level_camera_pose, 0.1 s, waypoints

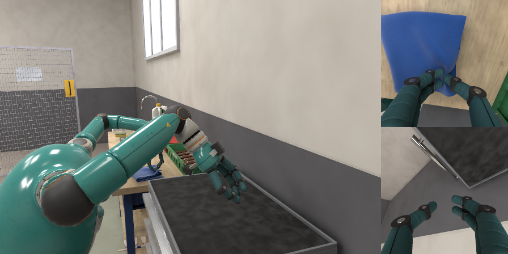R 109 293 639, 62 77 -15, 34 -9 93, 27, tips 0 -23 145, 12 22 146, -12 22 146. L -209 525 1483, -3 100 0, 92 2 39, 0, tips 0 7 145, 12 -8 147, -12 -8 146. Camera 1469, 0 19 98, 100 2 0
R527573410562577485534491593027t500500500i500500500m500500500 L448631621497600500592502539000t500500500i500500500m500500500

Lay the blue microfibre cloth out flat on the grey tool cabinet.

R527573410562577485534491593028 L448632621498600501593502538031t500519500i500483500m500483500
